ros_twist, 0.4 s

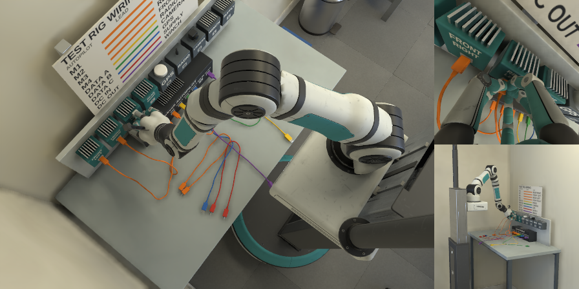R 624 243 1042, 77 -3 -63, -22 -95 -23, 4, tips 0 -8 139, 8 -2 139, 3 7 140, -5 13 142, -12 -12 143. Base. Camera 192 420 2126, 16 -24 -96, -79 -61 2

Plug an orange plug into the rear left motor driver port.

twist: {linear: {x: -0.014, y: 0.000, z: -0.003}, angular: {x: 0.00, y: 0.00, z: 0.00}}
gripper: {position: 0.000}
thumb: {thumb_x: 0.000, thumb_y: -0.013, thumb_z: 0.006}
index: {index_x: 0.016, index_y: -0.005, index_z: 0.012}
middle: {middle_x: 0.011, middle_y: 0.014, middle_z: 0.014}
ring: {ring_x: -0.008, ring_y: 0.013, ring_z: 0.012}
little: {little_x: -0.012, little_y: -0.008, little_z: 0.012}
cmd_vel: {linear: {x: 0.000, y: 0.000}, angular: {z: 0.000}}
